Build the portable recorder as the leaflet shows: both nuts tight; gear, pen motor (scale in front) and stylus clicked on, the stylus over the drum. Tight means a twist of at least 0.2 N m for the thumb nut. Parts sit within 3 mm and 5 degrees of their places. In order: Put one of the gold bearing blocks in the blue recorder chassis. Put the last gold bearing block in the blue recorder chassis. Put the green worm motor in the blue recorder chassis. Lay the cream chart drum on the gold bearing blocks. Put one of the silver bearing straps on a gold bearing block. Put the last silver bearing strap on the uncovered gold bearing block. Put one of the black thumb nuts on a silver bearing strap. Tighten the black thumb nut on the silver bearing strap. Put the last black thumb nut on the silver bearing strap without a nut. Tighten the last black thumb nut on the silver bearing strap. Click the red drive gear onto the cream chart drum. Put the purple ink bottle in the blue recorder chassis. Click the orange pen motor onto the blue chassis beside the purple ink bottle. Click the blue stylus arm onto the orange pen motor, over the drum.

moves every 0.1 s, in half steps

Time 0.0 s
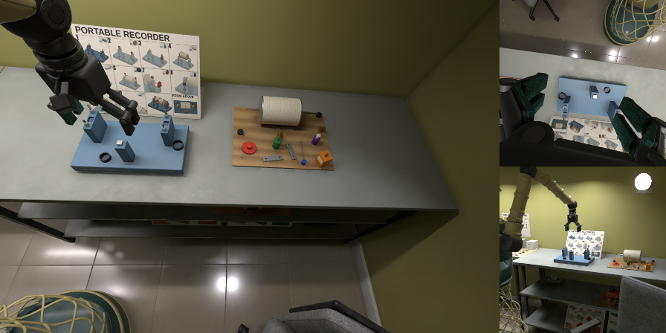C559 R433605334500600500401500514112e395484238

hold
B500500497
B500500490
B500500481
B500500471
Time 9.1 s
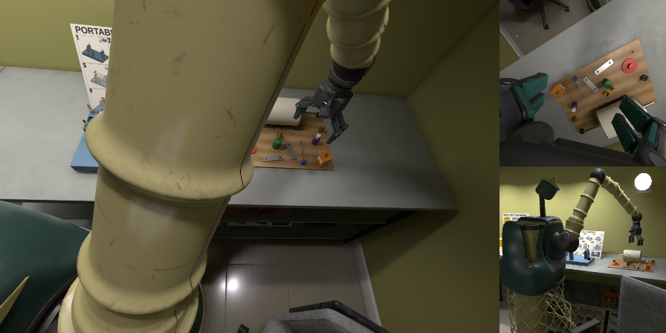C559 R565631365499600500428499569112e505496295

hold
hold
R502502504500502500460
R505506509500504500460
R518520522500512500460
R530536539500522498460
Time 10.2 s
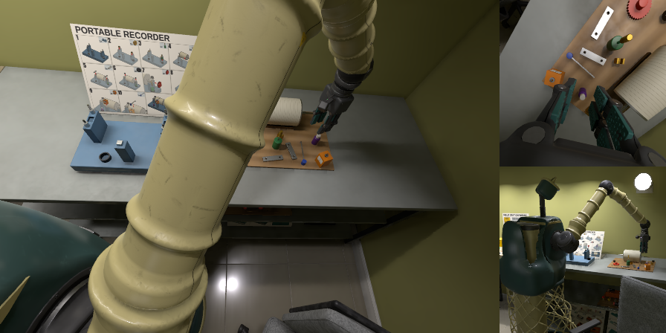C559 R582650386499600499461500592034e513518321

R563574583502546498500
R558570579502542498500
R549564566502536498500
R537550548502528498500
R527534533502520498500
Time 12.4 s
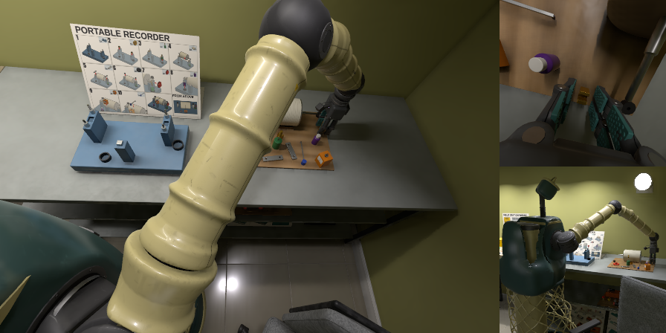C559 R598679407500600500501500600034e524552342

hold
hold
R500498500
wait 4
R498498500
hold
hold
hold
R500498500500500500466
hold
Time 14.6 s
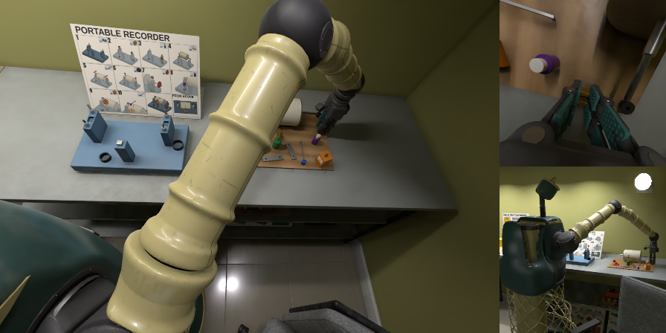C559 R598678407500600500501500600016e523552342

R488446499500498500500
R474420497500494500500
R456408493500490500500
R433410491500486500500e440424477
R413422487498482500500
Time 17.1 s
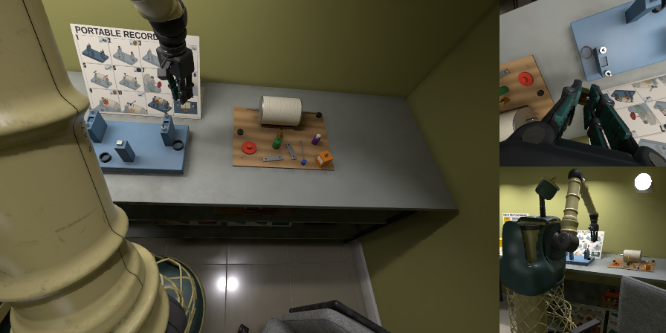C559 R459631388501600500414501551016e458493299

R377482485500474502500e505492487
R373482484500472502500e513494493
R375480484500472502500e510498499
R377480487500474504500e513504509
R375482486500474504500e512508517
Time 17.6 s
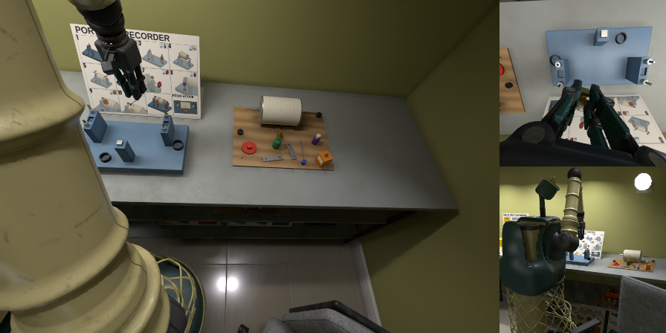C559 R426627384501600500404501528016e458492297

R375488484500474502500e507512525
R379504485500474502500e506522539
R385520485500476502500e491530547
R399548487500478502500e482538558
R415568491500482502500e477546564
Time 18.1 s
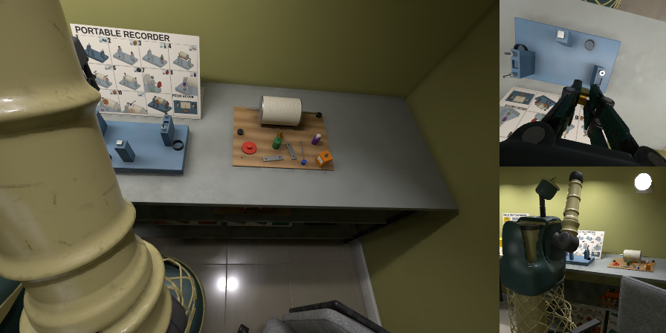C559 R395630380501600500400501505016e456498307

R441580492500488502500e475546560
R464582494500492502500e493548562
R484564496e514544558
R494546499e521536545
R498524500e514518524
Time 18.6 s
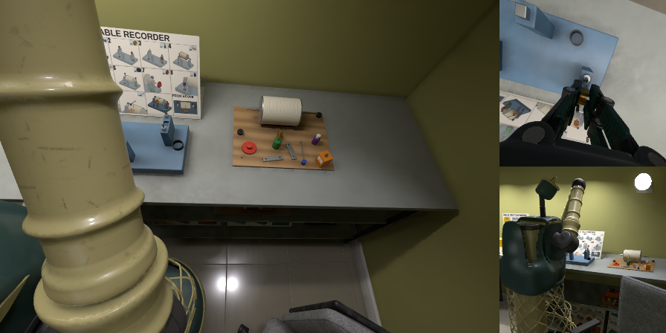C559 R386648379500600500400500498016e455510322

R498512498
hold
hold
hold
R502498500
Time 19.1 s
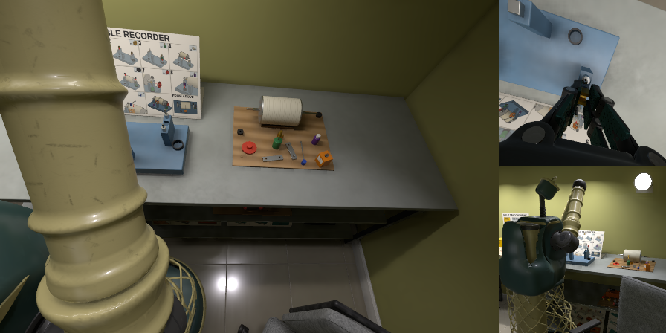C559 R385650378500600500400500498016e455511324

hold
hold
hold
R502502500
R502506502
R502510502
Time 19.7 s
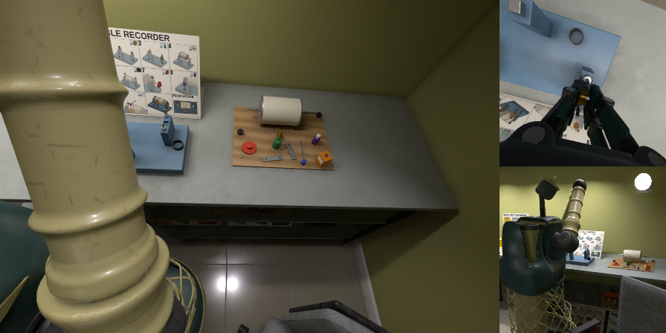C559 R386651379500600500400500498016e455511324

R500510500
R500510500
R500510500
R500510500
R500510500
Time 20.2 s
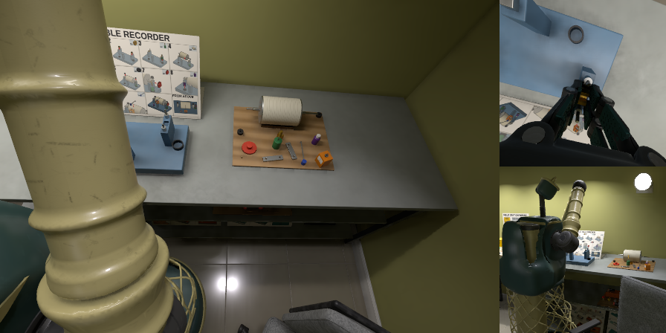C559 R386653379500600500400500498016e454512325

R500508500
hold
hold
R500500500
hold
hold
hold
R500500500500500500517
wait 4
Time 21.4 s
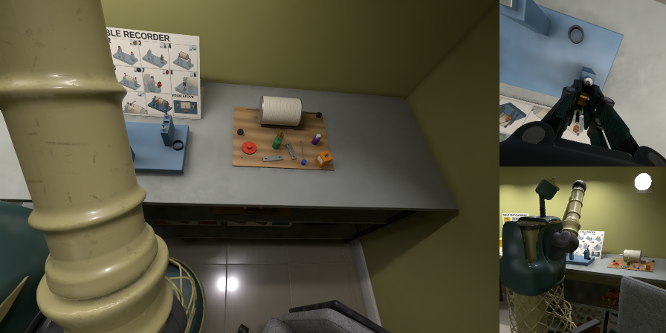C559 R386654379500600500400500498016e454512325

hold
hold
hold
hold
R498498500
R498486500
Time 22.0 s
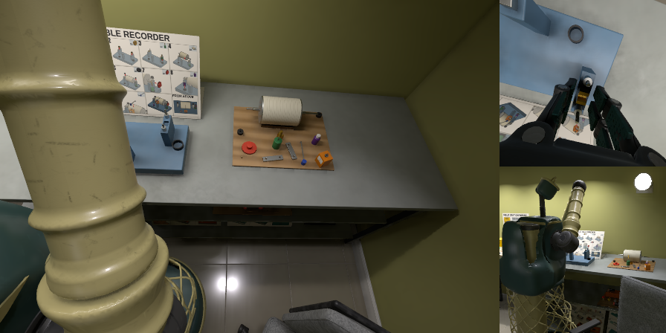C559 R386654379500600500400500498033e454512325

R500462498
R508438499
R522418500500498500500
R544416505498494500500e570470469
R573434510498490502500e591478478
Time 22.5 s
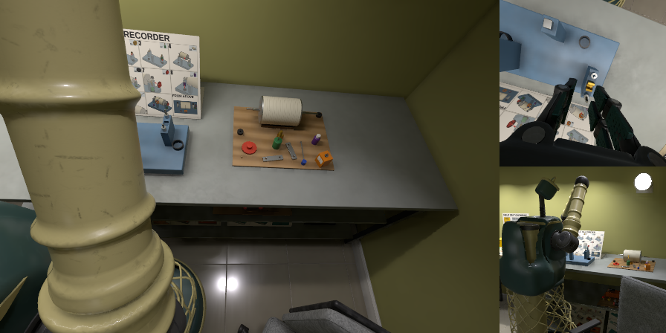C559 R393635379500600500400500495033e463505318

R599464513498488502500e600488485
R615490513498488500500e602498491
R623508513498486500500e603508493
R623516513500486502500e601512493
R623518513500486500500e600516491
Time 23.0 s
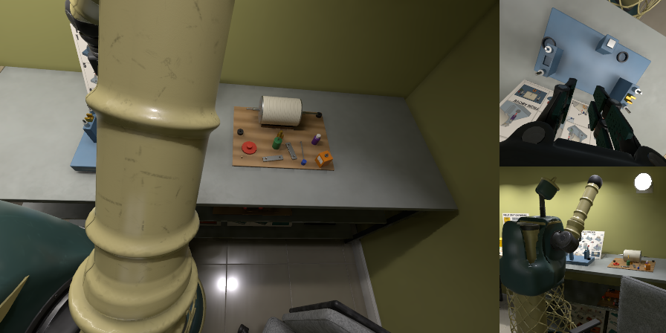C559 R424634383498600499401497483033e491505315

R623518511498486500500e598518490
R625518512498486500500e598522487
R625516514500486500500e597524480
R625516514500486500500e595528478
R623516513500486500500e591530478
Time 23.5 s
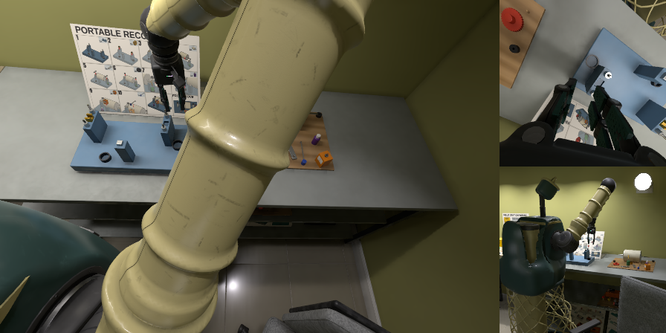C559 R455639386497600498404496471033e519512311

R623516515500486500500e587532475
R623518513500486500500e583536473
R623518513500486500500e579538472
R623516513500486500500e575538472
R623516513500486500500e574540470
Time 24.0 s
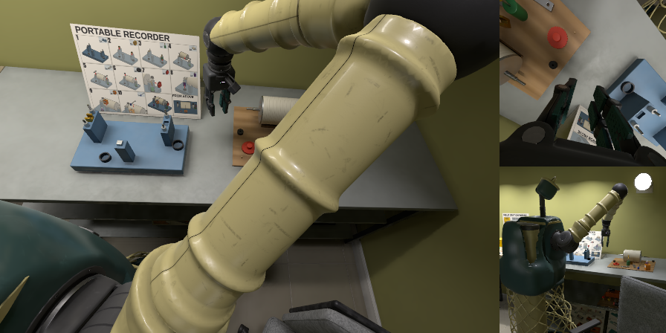C559 R492644390495600497410494457033e543522303

R621518513500486500500e568542471
R623518513500486500500e564544471
R625516516500486500500e559544472
R623518513500486500500e555546474
R621518513500486500500e551546477
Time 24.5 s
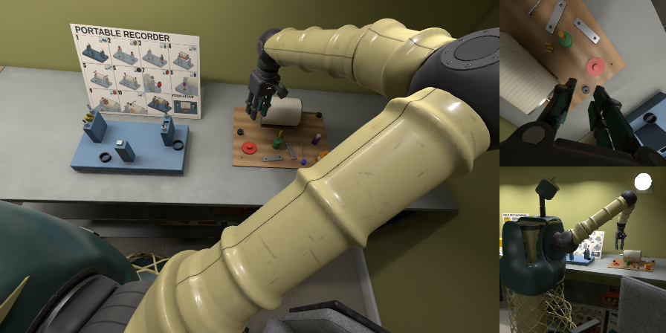C559 R526649394494600496416493446033e561535295

R615514513500486500500e542542480
R603514513500488500500e536538486
R585514511500490500500
R561510509500492500500
R538508504
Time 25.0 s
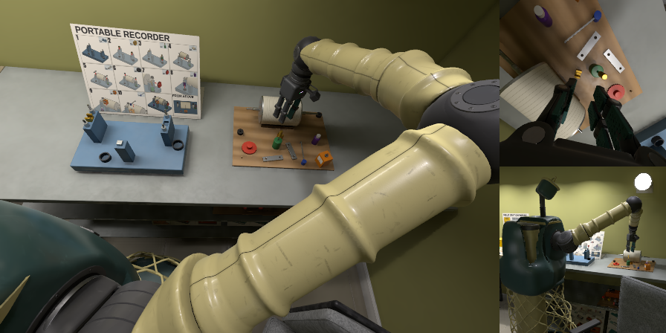C559 R549653396493600494422491438033e570545291

R516504504
hold
R498500500
hold
hold
hold
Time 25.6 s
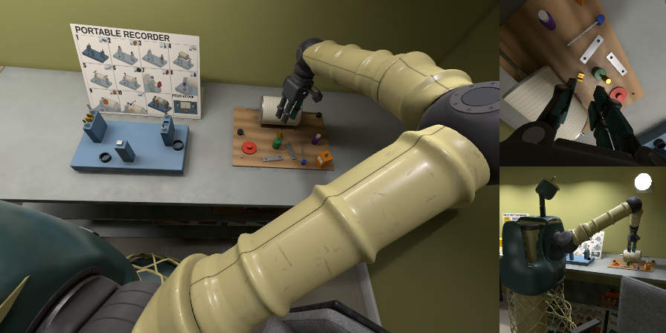C559 R551653396493600495422492438033e570545291

hold
hold
R500504498500498500492
R502514496
R507542489
R512566483e514528502
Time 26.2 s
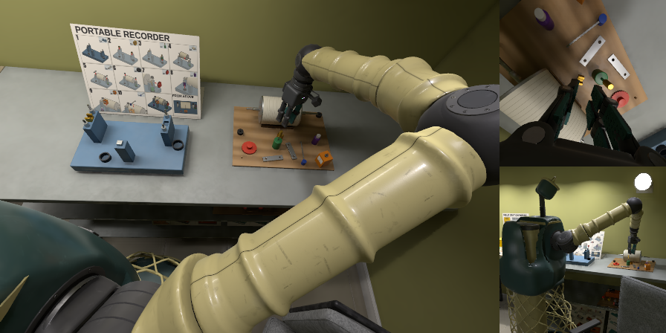C559 R552660395494600494423492437025e571547292

R514584481e517538506
R514586483e515538510
R507572491e509530513
R502552496e505522513
R500528500
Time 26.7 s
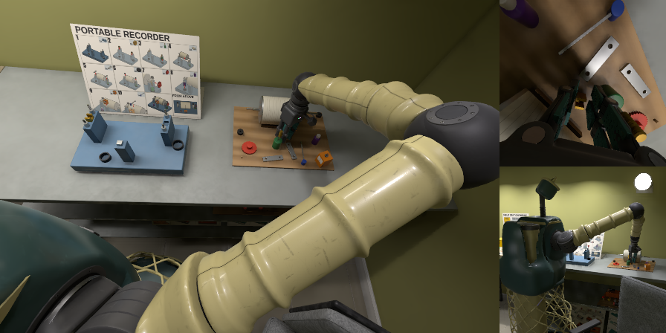C559 R554678392493600494423491437025e574556295

R498512500
R498502500
hold
hold
R500498500500500500476
hold
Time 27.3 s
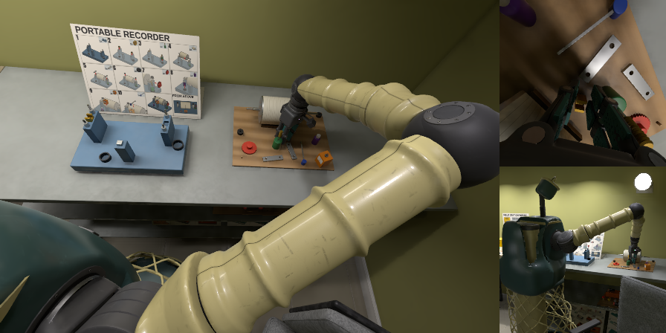C559 R554679392493600495423492437018e574556295

hold
R498498500
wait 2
R498494500
R498488500
R498466500
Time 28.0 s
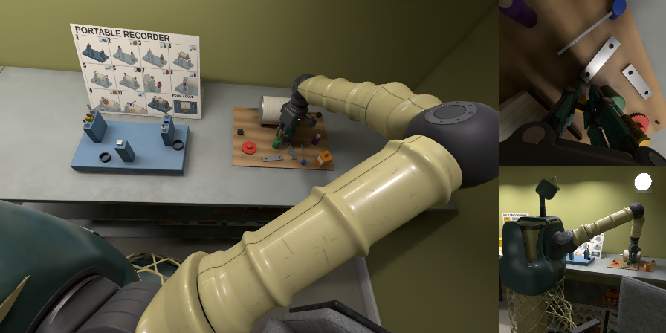C559 R554678392493600495423492437015e574556295

R498442500
R496414500e497466470
R490394497e496460463
R478384496500502498500e490450465
R464386496500506498500e483446470
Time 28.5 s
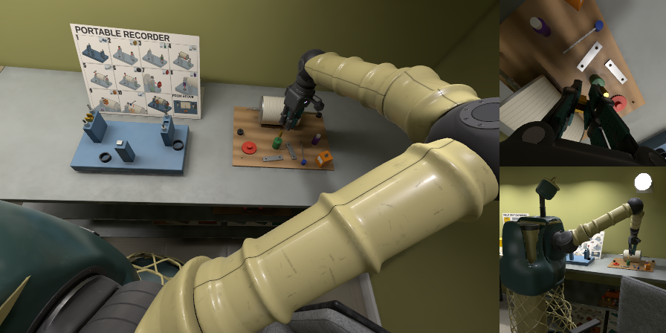C559 R552655392494600496422493438015e573546287

R441398492498510498500
R417416487498514498500
R397440485498518498500
R385462483500520500500e457450507
R379480483500522500500e456456513
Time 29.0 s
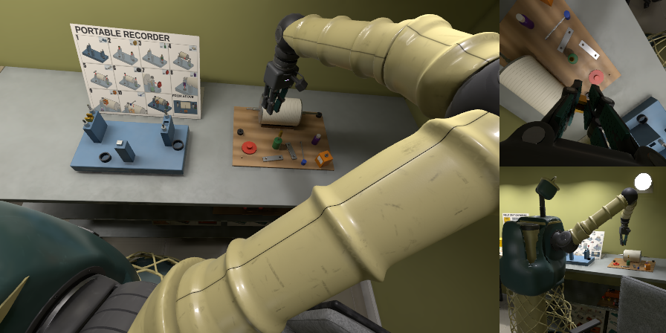C559 R530635388496600496414494449015e563530284

R375488482500522498500e447454522
R371490482500522498500e439452528
R371490484500522498500e434452529
R373490484502522500500
R375492486502522500500
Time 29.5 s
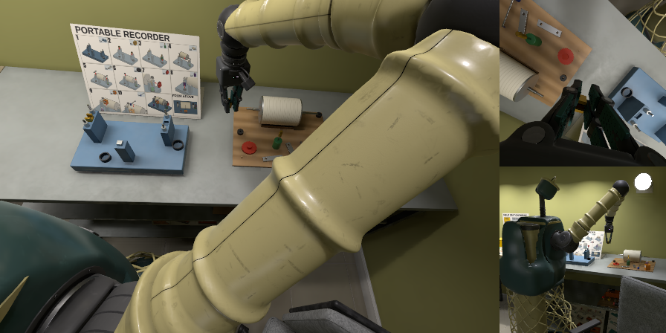C559 R496633383497600498405497468015e546516291

R377494485500522500500e418456531
R373494484500522500500e416460531
R373494482502522500500e410462528
R375500482502520498500e406464528
R385516483502520500500
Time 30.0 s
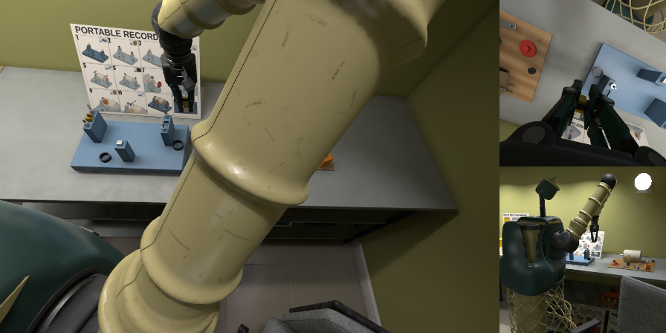C559 R463632379499600500401499487015e521505299

R401540485500518500500
R431562490500512500500
R460572496500506502500
R484562498e478520540
R496544500e489516527
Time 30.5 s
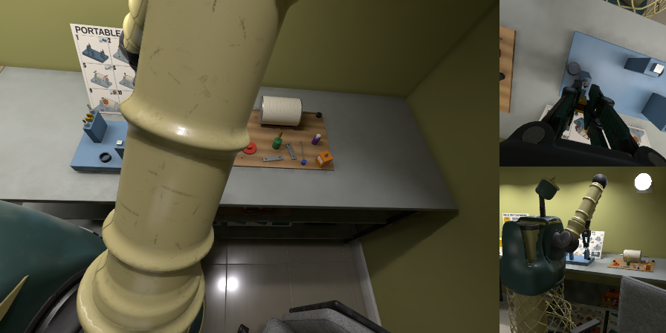C559 R446646376499600499400499497015e503505311

R500524500502500500500e495508513
R498510500
R500504500
hold
hold
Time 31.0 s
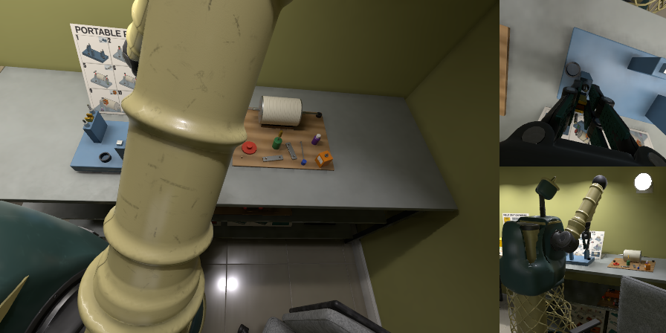C559 R446650376499600500400499497015e502506313

hold
hold
R498500500
R500504500500502502500
R500508498
R500510498
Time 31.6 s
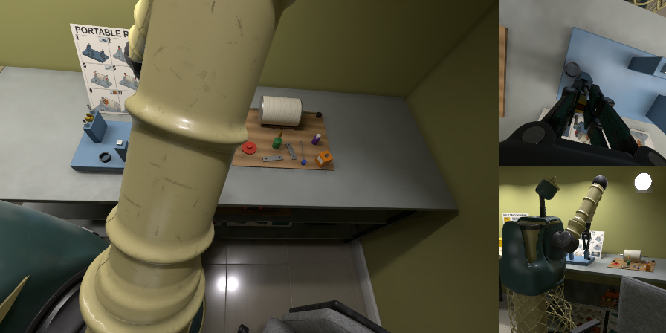C559 R446651376498600500400498498015e502507314

R498510500
R498512500
R500510500
R500508500
R500506500
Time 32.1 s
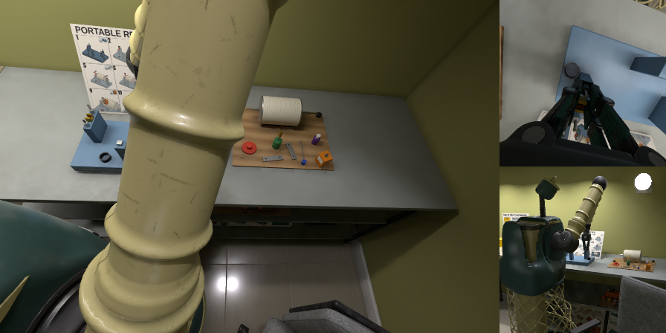C559 R446654376498600500400498498015e501508315

hold
hold
R500500500
hold
hold
hold
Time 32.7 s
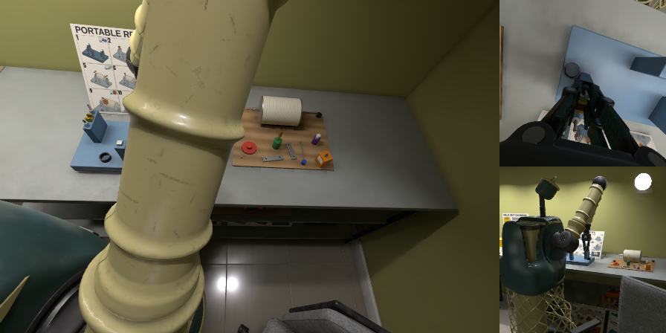C559 R446654376498600500400498498015e501508315

R498500500500500500535
hold
hold
hold
R500498500
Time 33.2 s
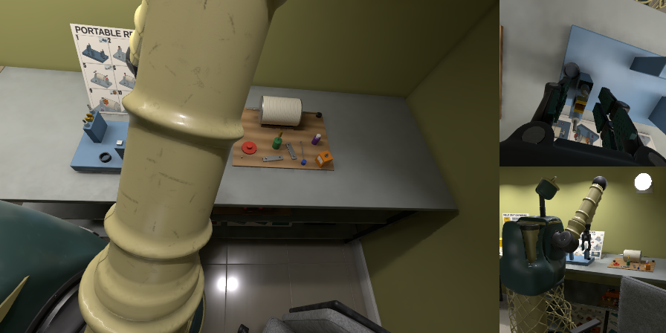C559 R446654376498600500400498498051e501508315

R500496500
R502486500
R506464501
R518442500
R538426502
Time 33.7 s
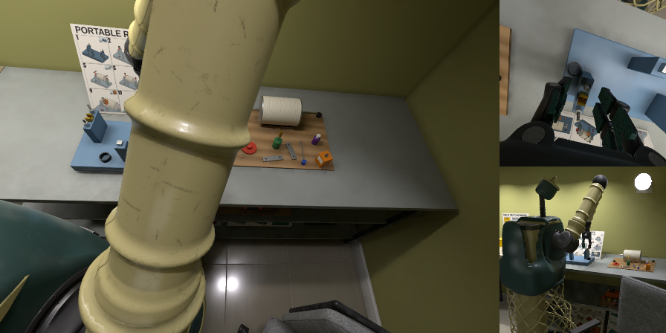C559 R448647376498600500400498498051e504505310

R562428505e567486443
R588446508e578498448
R608472508e579508454
R618496507e576516464
R622514507e571524472
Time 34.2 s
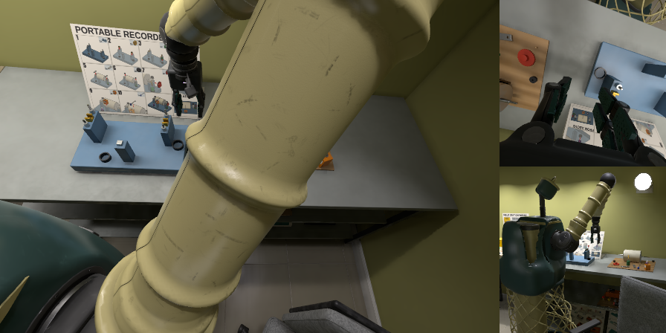C559 R472635378498600500400498498051e524505297

R624524507500500498500e569528477
R624530507e567532479
R624530507e562534481
R624530509500500496500e560536480
R622528509e558536480
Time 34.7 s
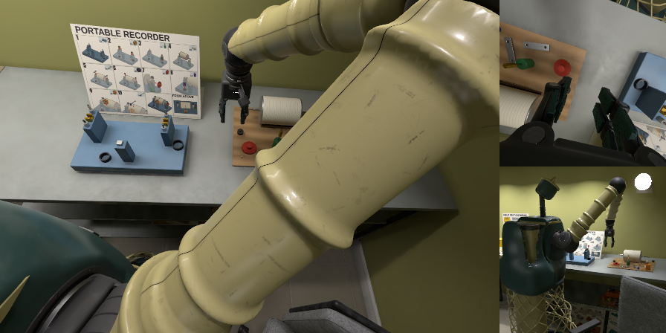C559 R506642380498600500400498498051e543514290

R622528509e556536480
R624528509e552538482
R618526509e548538485
R606524507e541536488
R588522506e531530491
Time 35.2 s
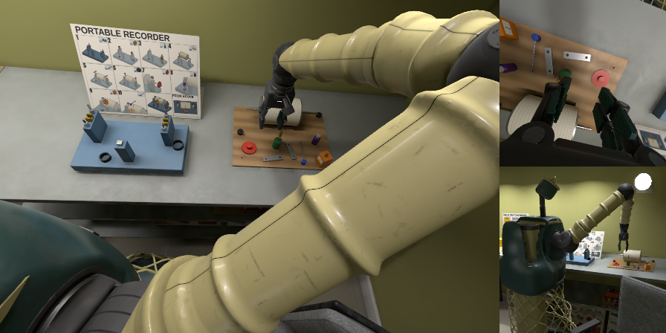C559 R537649383499600500400499498051e558524285

R562520505e521522496
R538514504e512514501
R518506502e504506502
R506502501e500502502
R500500500500500498500e498500502
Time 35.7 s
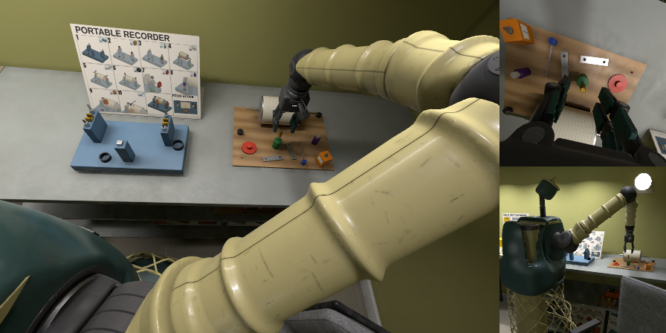C559 R547652383499600500400499498051e562528284

Re500500502
hold
hold
hold
R498504500
R498514500
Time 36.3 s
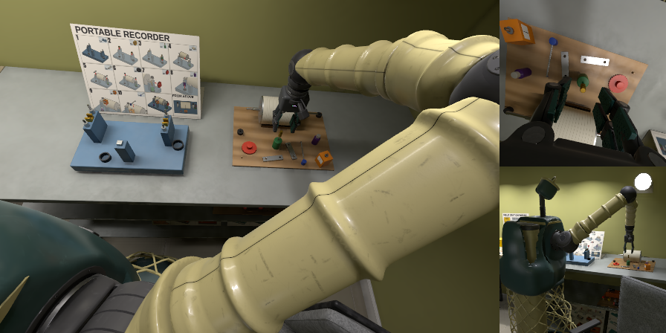C559 R547653383500600500400500498051e562528284

R500538500
R500562498
R500580500e506532537
R500582500e506536537
R500568500e504530533
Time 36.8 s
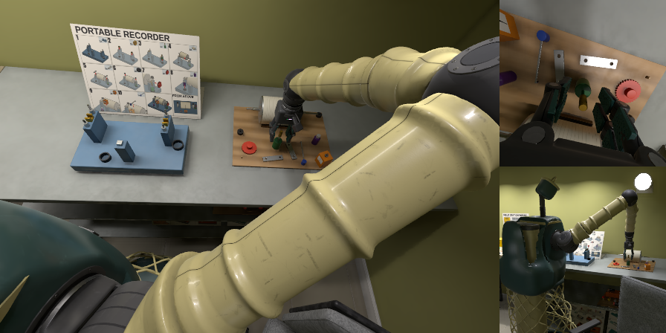C559 R547669383500600500400500498051e563535292

R500546498e502522522
R498524500e501512512
R496512498e499506506
Re500500504
hold
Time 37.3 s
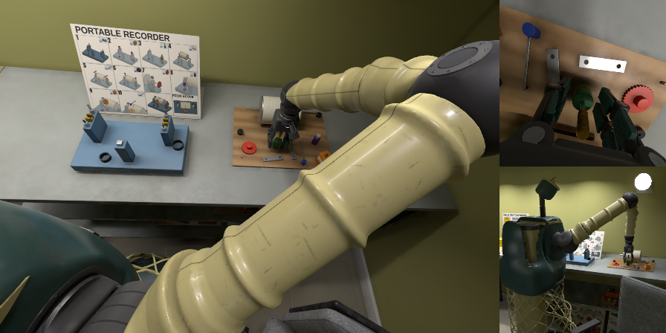C559 R547677383500600500400500498051e563538296

hold
hold
R500498500500500500460
R500500500500500500460
R500500500500500500460
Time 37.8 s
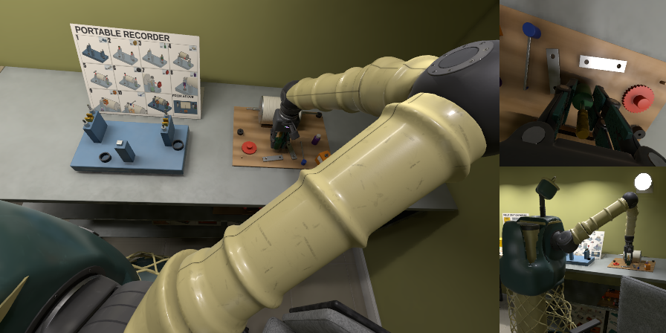C559 R548677383500600500400500498030e563538296

R498500500500500500470
hold
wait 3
R500496500
R498488500
R490472499500498500500
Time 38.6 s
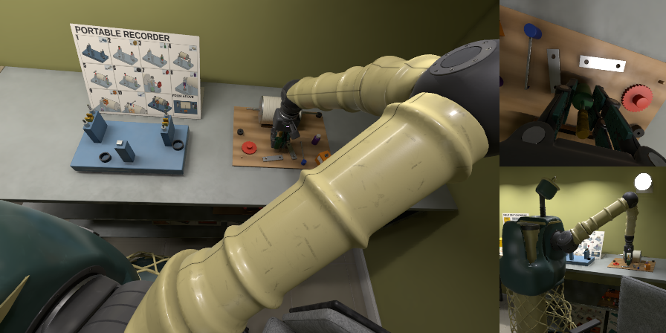C559 R547675383500600500400500498030e563537295

R476456497500492500500
R450440495500482498500e488470481
R427434490498472498500
R407442488498464500500
R391450486498458502500e476472495
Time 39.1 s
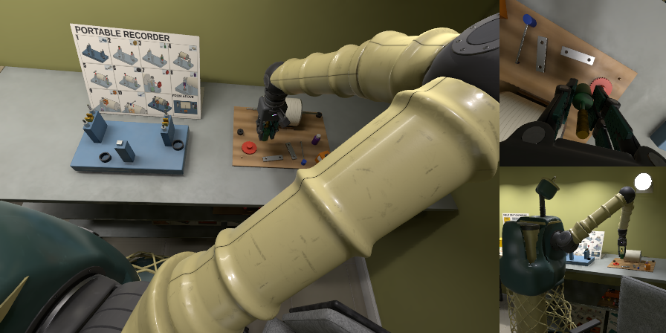C559 R530660381500600500403500474030e558529291

R385454485500456502500e476476499
R385458483500456502500e473476505
R383456483500456500500e471476511
R381458485500456500500e470480515
R381458485500454502500e468482519
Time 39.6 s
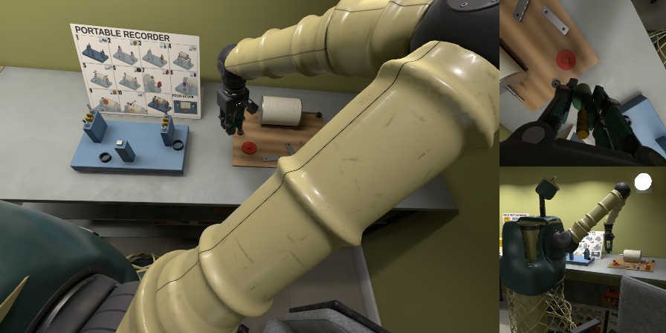C559 R498649377501600500422501438030e550521293

R383460485498456502500e468484521
R383460485498456502500e465484522
R383462485500456502500e463486526
R385476485500456502500e460492534
R389498486500458502500e457500546
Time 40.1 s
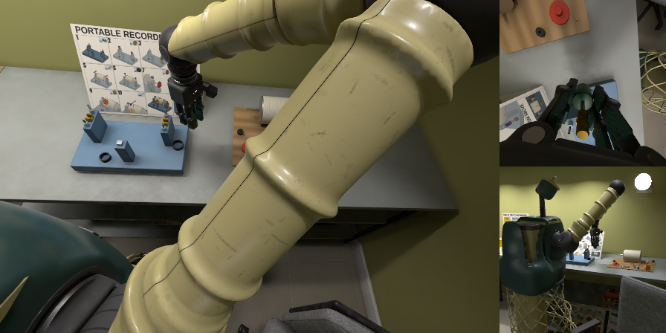C559 R467640372501600500453501411030e539516300

R409532490500466502500e458512558
R432562495500474502500e461522564
R462582496500484502500e469530563
R484586498e476532556
R496568500
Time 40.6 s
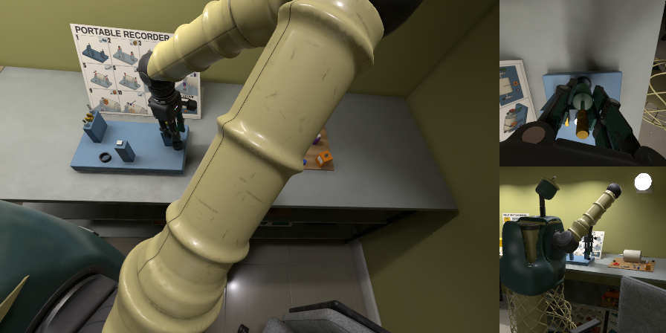C559 R455658371500600500469500405029e529522316

R500546500
R498524498
R500512498
hold
hold
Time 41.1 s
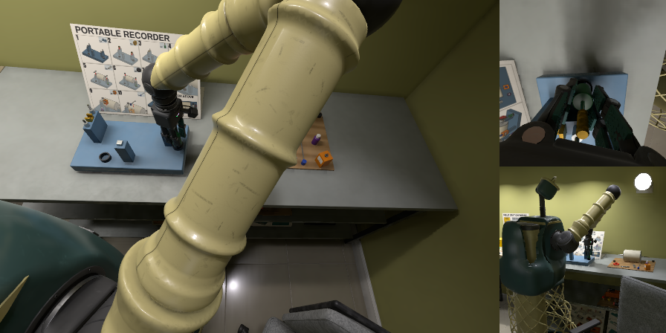C559 R455663371500600500469500405029e527524320

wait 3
R498500500
R498502500500498498500
R498506500
R498508500
R500508500
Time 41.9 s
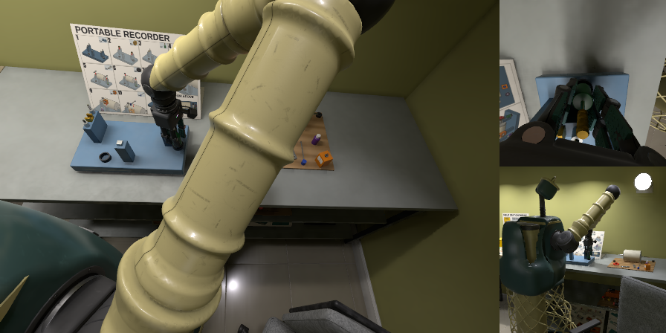C559 R454665371501600500470501405029e525524321

R500508498
R500508498
R500510500
R498508500
R498508500
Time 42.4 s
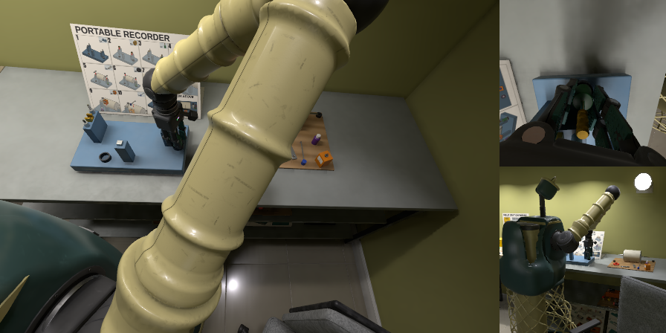C559 R455667371501600500470500405029e524525322

R500506500
R500508500
R500506500
hold
R500498500
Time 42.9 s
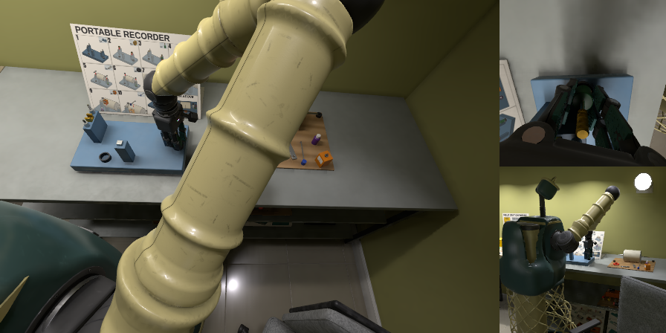C559 R455669371501600500470501405030e524525323

hold
hold
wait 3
R498500500500500500540
R498500500500500500540
R500500500500500500540
